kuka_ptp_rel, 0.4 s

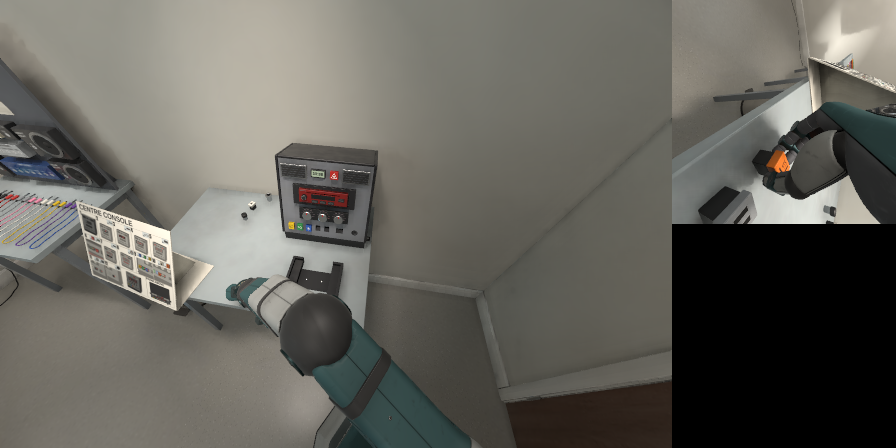R joints -92 57 82 -2 -52, 57 699 33, 47 28 -84, -65 75 -12, 20, tips 15 29 125, 21 64 126, 4 64 126. Torso joints 600. Base. Head 42 48. Camera -2 226 790, 50 45 -74, 67 -74 0

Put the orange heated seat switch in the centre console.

PTP_REL {A1 -0.02, A2 -4.15, A3 1.37, A4 2.77, A5 0.01}
GRIP(3.2)
SET_thumb({thumb_x -0.7, thumb_y 5.4, thumb_z -1.4})
SET_index({index_x 0.1, index_y -4.7, index_z -1.9})
SET_middle({middle_x 0.9, middle_y -3.4, middle_z -1.4})
